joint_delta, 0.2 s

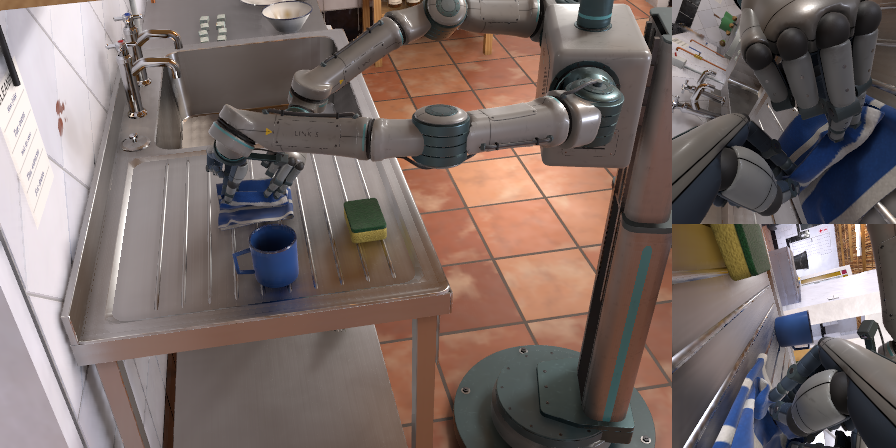R joints 105 -13 48 45 30 -37 -111, 643 257 929, 51 39 -77, -34 91 24, 0, tips 13 40 123, 24 49 119, 5 51 125, -8 28 64, -17 31 56. L joints 96 34 81 37 -27 -80 -64, 727 274 932, 29 8 -95, -23 97 1, 0, tips 14 -38 123, 24 -50 120, 7 -52 125, -8 -28 64, -17 -31 57. Torso joints 736. Camera 295 1423 1720, 16 -79 -59, -99 -15 -5

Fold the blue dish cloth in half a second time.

R499497499496500500502500t503511495i499502501m501496497r500500502l500500504 L500503500502501499499500t504475487i498505497m498510493r499500501l500500502
